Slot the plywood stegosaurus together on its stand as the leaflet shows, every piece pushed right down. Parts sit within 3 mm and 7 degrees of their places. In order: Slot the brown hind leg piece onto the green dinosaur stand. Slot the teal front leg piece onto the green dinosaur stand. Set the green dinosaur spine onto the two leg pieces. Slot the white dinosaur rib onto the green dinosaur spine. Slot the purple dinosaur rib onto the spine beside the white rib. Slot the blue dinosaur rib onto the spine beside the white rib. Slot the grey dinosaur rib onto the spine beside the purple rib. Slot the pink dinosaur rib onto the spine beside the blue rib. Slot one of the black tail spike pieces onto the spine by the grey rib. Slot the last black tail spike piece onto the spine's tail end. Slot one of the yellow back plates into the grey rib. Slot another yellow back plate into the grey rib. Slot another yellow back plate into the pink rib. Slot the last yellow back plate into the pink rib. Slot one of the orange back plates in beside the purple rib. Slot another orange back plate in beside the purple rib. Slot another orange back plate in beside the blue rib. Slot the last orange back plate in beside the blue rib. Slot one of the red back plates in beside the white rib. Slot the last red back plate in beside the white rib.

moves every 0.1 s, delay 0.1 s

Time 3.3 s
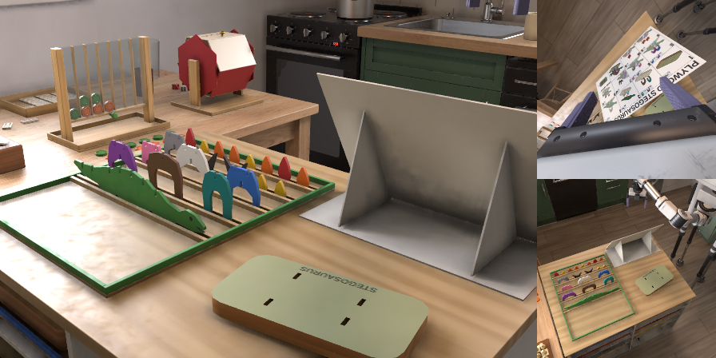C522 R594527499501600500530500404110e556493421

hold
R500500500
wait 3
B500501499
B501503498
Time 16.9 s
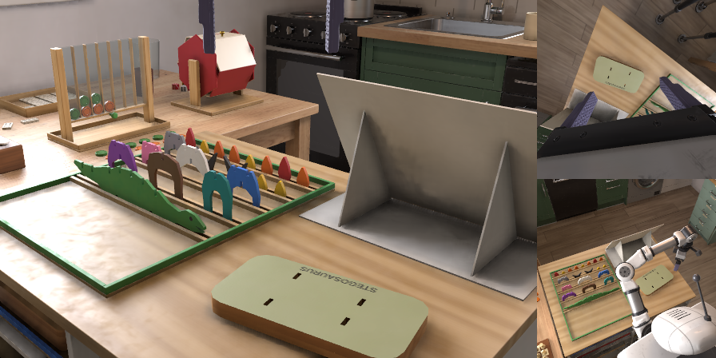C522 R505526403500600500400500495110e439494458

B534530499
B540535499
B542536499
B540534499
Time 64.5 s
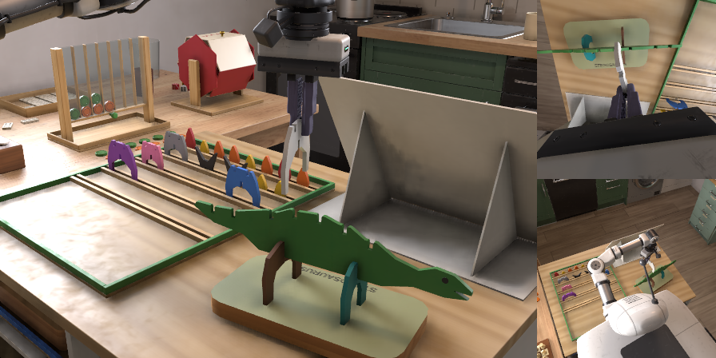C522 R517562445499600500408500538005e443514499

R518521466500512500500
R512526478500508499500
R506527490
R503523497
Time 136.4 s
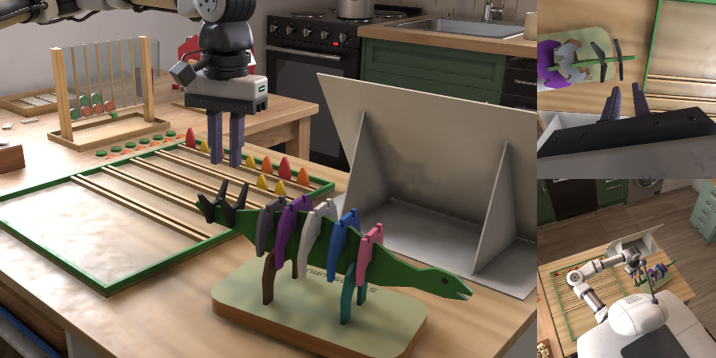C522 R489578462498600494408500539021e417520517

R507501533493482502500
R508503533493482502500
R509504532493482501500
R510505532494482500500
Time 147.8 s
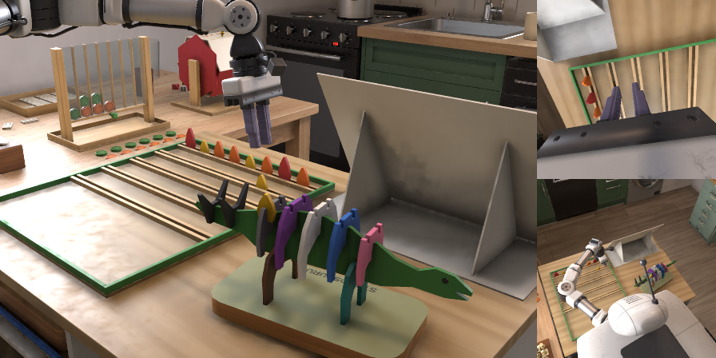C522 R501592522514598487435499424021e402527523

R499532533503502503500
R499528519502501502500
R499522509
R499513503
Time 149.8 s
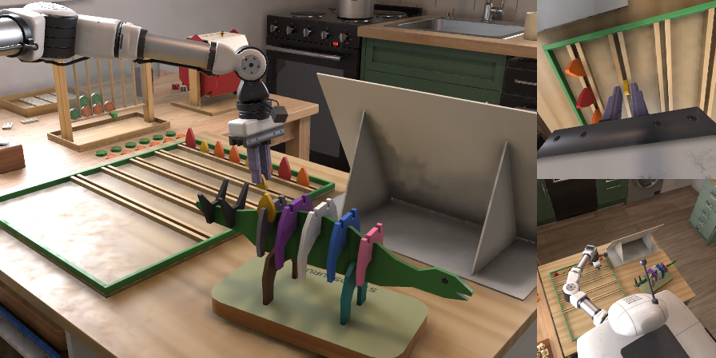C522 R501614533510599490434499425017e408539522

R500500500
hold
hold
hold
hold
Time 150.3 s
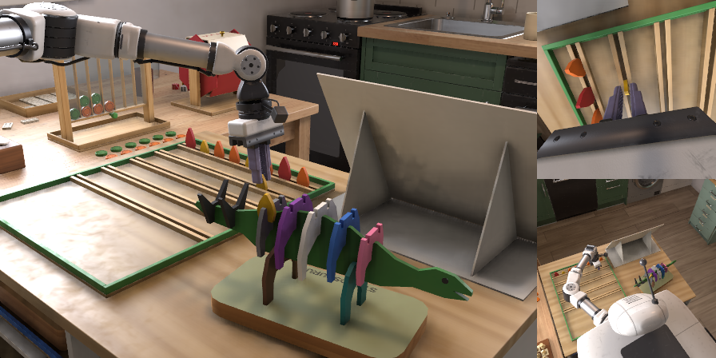C522 R501614533510599490434499425007e408539522

hold
R500498500
R500490500
R500479499
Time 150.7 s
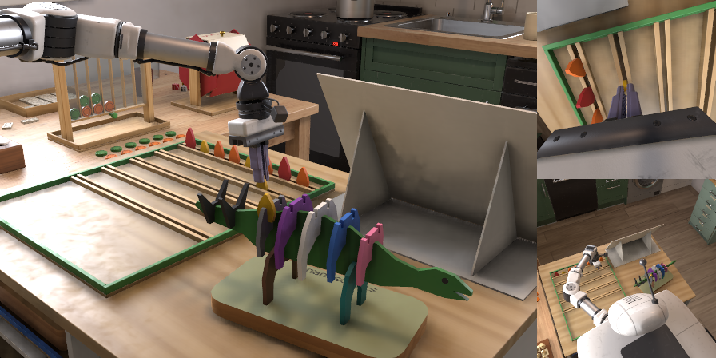C522 R501614533510599490434499425005e408539522

R501467491
R503460481500499500500
R503459470500498500500
R503460462500498500500
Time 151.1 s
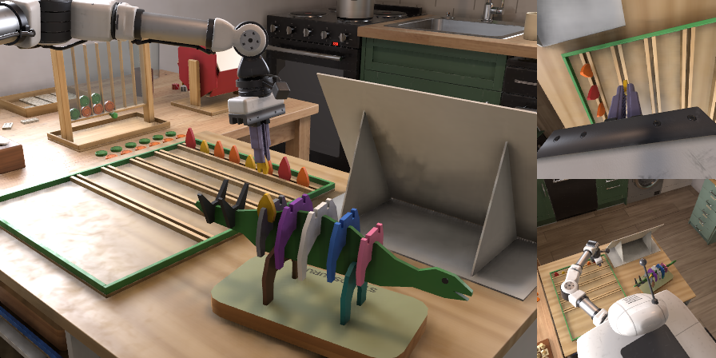C522 R502600528511599491435500424005e407532522

R501465456500498500500
R502470452500497500500
R502476449
R504479448499498501500
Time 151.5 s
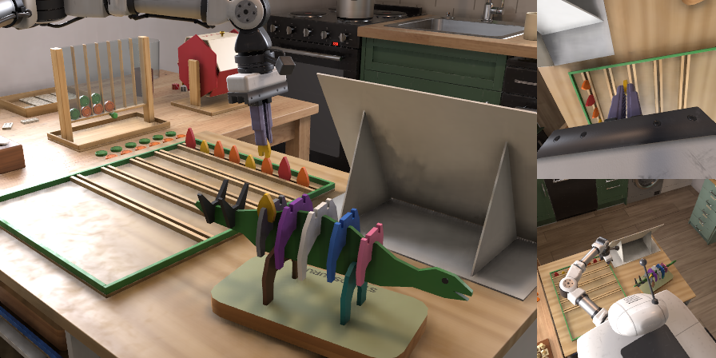C522 R503586510511599492438501422005e406523522

R504481447499497501500
R504483446500497500500
R504485445500497500500
R505487445500497500500
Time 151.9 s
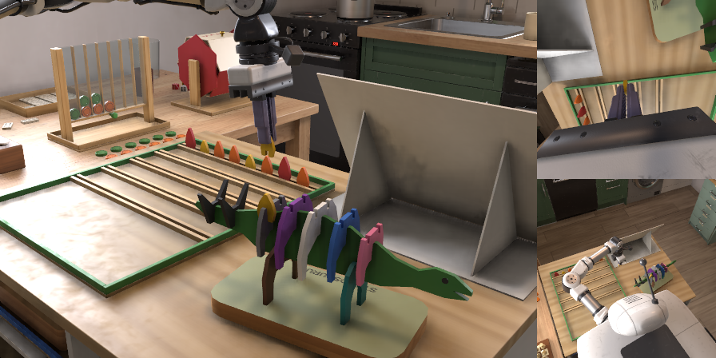C522 R504579488511599492441500420005e411516519

R505489447499497500500
R504490448499497500500
R503491447500497500500
R503493446500497500500
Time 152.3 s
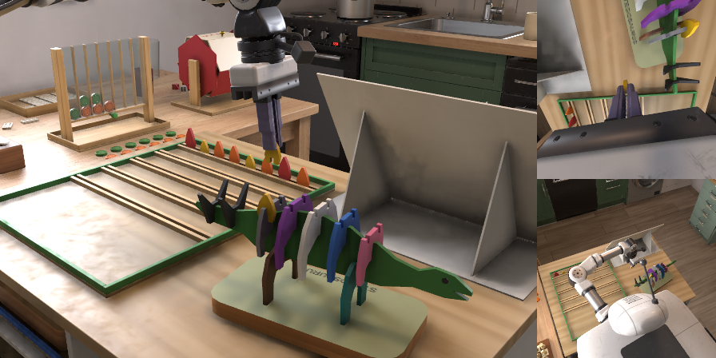C522 R506574466511599492444500417005e419511514

R504496449
R504498455499498500500
R503502465
R502505476500498500500
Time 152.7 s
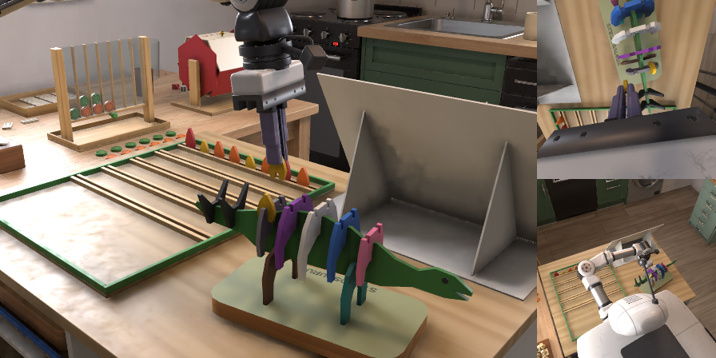C522 R508572446511599492447500415005e430508507

R501506488
R500505496
R500503499
hold
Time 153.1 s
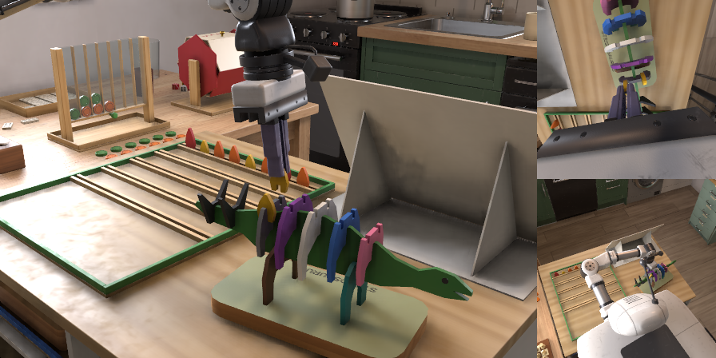C522 R508575441511599493448500414005e434508504

R501501500
hold
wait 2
R499501500
R499503500
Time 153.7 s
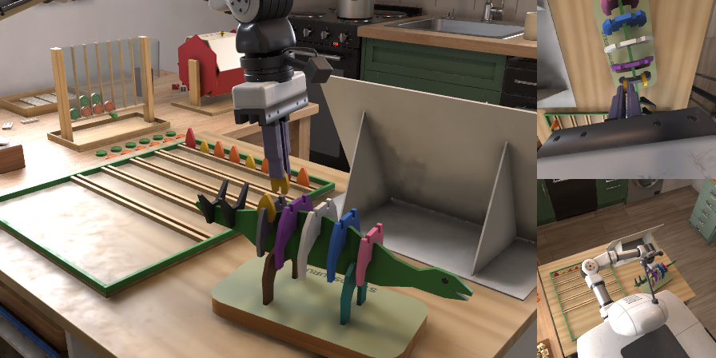C522 R508575441511599493448500414005e434508504

R499504501
R500505501
R500505500
R500505499
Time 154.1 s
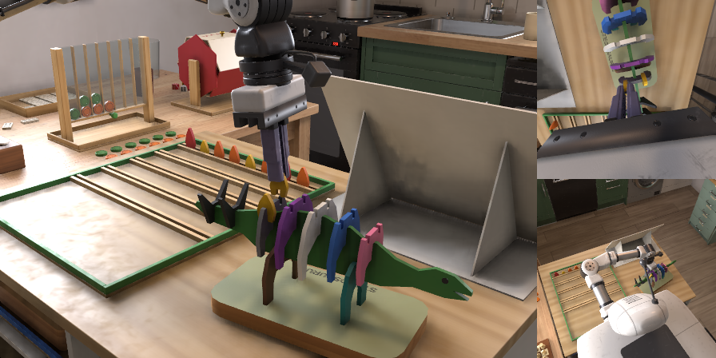C522 R508576441511599493448500414005e434509505

R500505499
R500505500
R500505500
R500506500
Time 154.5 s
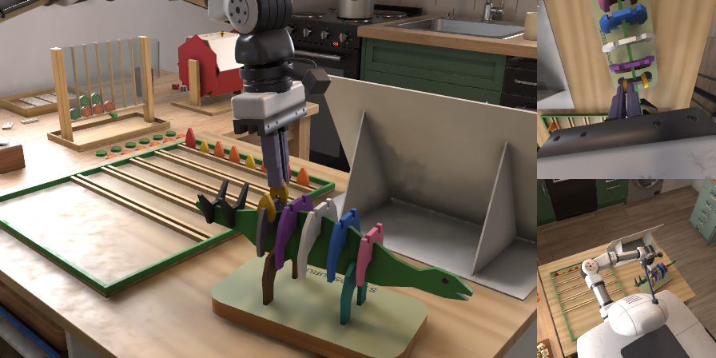C522 R508579441511599493448500414005e434510505

R500506500
R500505500
R500504500
hold
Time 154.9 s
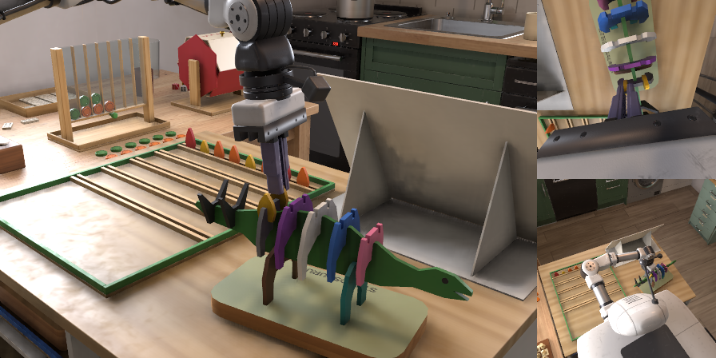C522 R508581441511599493448500414005e434511505

hold
hold
R500502500
R500504500500500500516
R500504500
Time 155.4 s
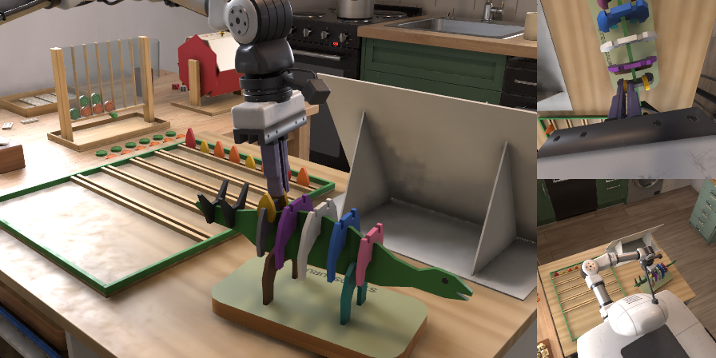C522 R508582441511599493448500414005e435511505

hold
hold
hold
hold
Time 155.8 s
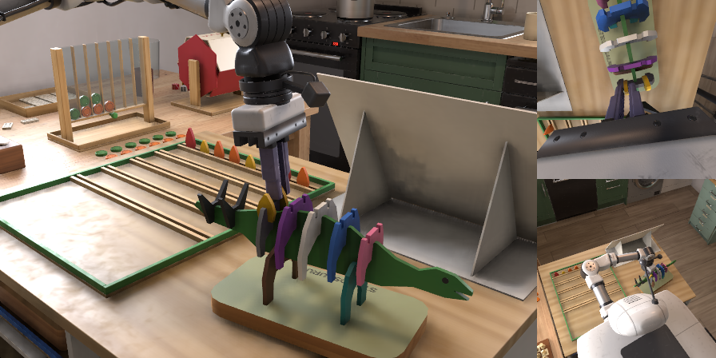C522 R508583441511599493448500414017e435511505

R500498500
R500491500
R500483502
R499480510500501500500
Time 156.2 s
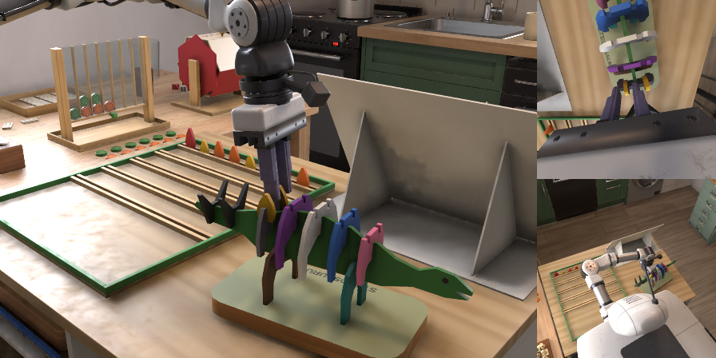C522 R508581441511599493448500414021e435511505

R498483520
R496489534501501501500
R495494545501502502500
R495498552501502502500
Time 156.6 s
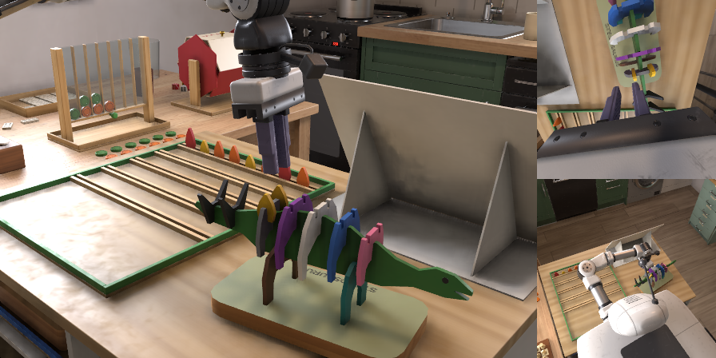C522 R507575449511599493447500415021e429508508

R495501555501502501500
R495504556501502501500
R495506555501503502500
R494507555
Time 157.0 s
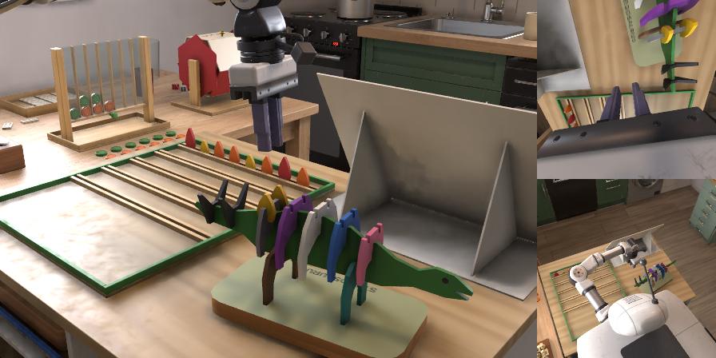C522 R505575471509599494444500417021e419510514

R493507555501502502500
R493508556502502502500
R494510556502502502500
R494510556502502501500
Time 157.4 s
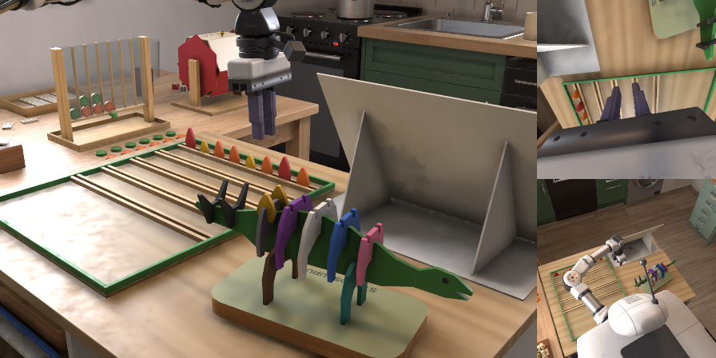C522 R502577494506600495442499419021e411513518

R494510555501502501500
R493511555501502501500
R493512555502502501500
R494514554502502501500
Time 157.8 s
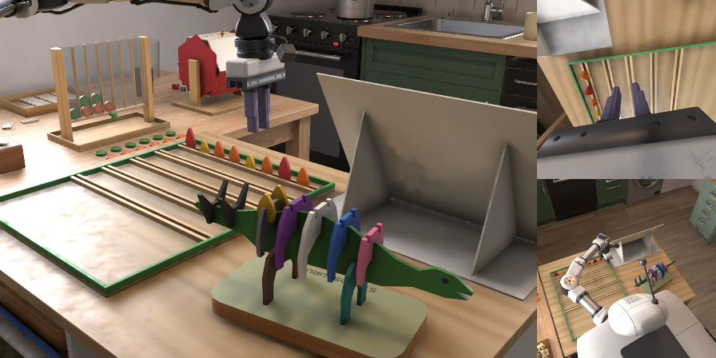C522 R499582517504600496439499420021e407518520

R495516553502502502500
R496519552501503502500
R496520551501503501500
R494522549502502501500
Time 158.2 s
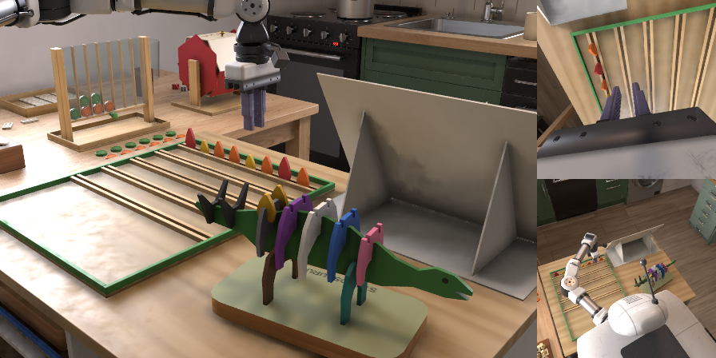C522 R497588539502600497437499423021e408523521

R493523547502501501500
R494526540502501501500
R495528532
R498526520501501500500
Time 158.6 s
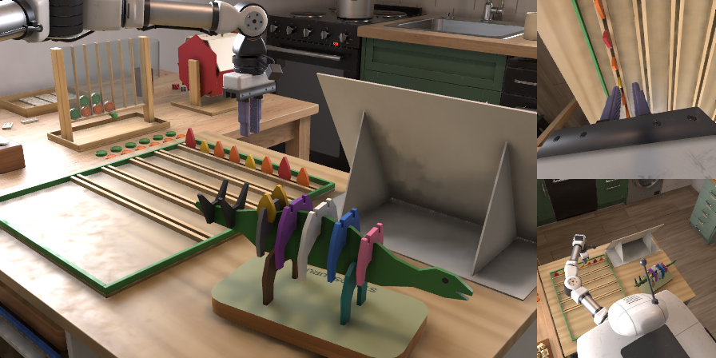C522 R494598558500600499435499424021e413530520

R500521510
R501513503
R501506501
R501502500
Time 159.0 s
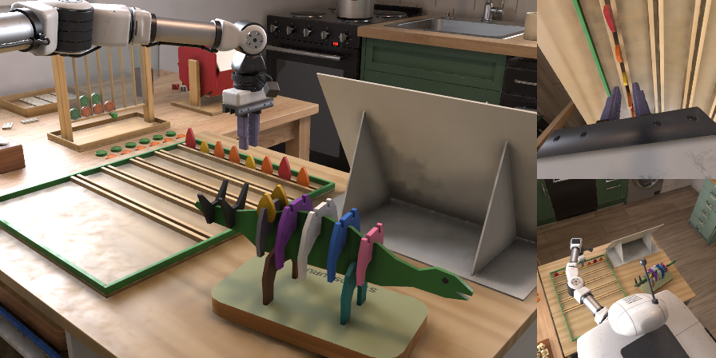C522 R493607563500600499434499425021e416535519

R501501500
hold
hold
hold
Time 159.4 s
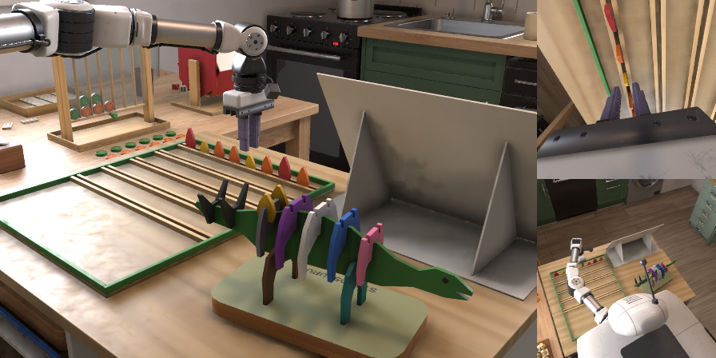C522 R494607563500600500434500425021e417536519

R501507499500501500500
R501514499
R501517499500501500500
R501514500500500500496
R501509501
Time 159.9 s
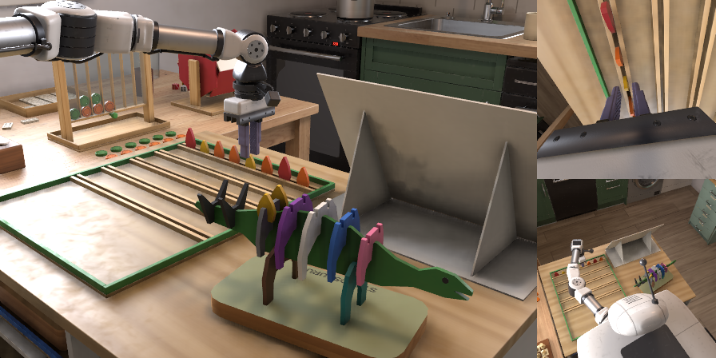C522 R494612563500600499433499425021e417538518

hold
R500501500500500500506
hold
R500500500500500500483
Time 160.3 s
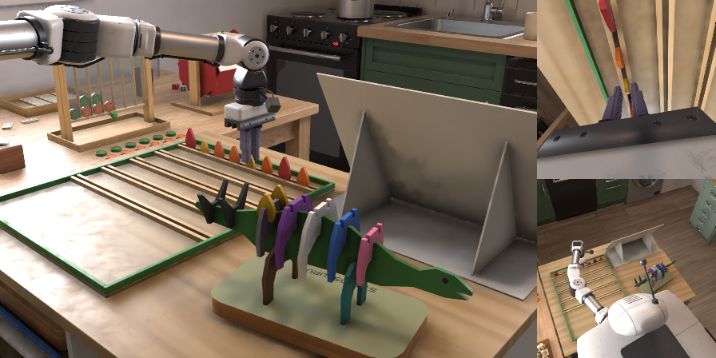C522 R494614563500600499434499425017e418539518

hold
hold
hold
R500495500
